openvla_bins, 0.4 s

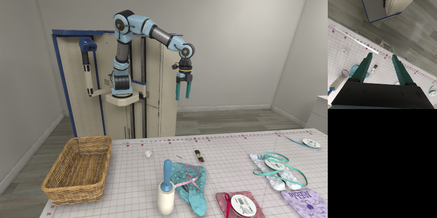R 103 -66 941, -4 90 43, 84 -20 51, 59. Camera 1482, 3 -91 -42

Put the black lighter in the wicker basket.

148 188 89 125 162 144 166
